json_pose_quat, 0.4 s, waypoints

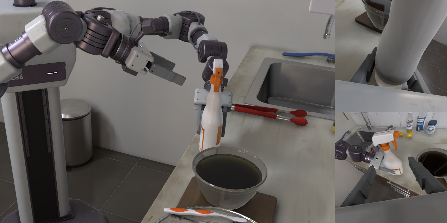R 490 298 265, 14 87 -47, 99 -16 0, 81. L 502 413 73, 76 -45 -47, -51 -86 0, 56. Camera 1340 -127 656, -80 38 -47, 41 91 4
{"right": {"position": [0.490, 0.298, 0.265], "rotation": [0.334, -0.653, -0.555, -0.392], "gripper": 0.081}, "left": {"position": [0.502, 0.413, 0.073], "rotation": [0.139, 0.827, -0.228, 0.495], "gripper": 0.056}}

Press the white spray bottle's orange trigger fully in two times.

{"right": {"position": [0.489, 0.297, 0.266], "rotation": [0.337, -0.648, -0.557, -0.394], "gripper": 0.082}, "left": {"position": [0.445, 0.460, 0.096], "rotation": [0.094, 0.841, -0.155, 0.510], "gripper": 0.041}}
